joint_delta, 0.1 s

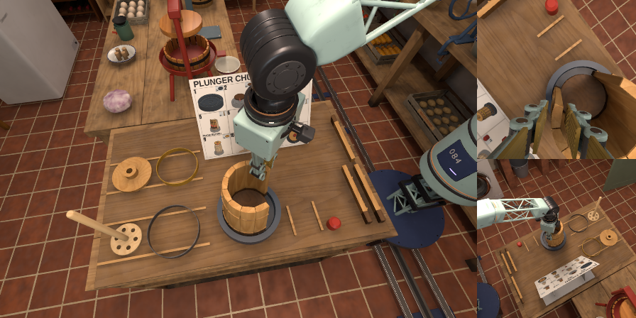R joints -2 43 81 -2 58 48, 908 19 1063, -4 -4 -100, 70 71 -5, 30. Torso joints 155. Camera 1009 291 1593, -6 -50 -86, -99 16 -2

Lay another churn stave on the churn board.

R500500500500500500470
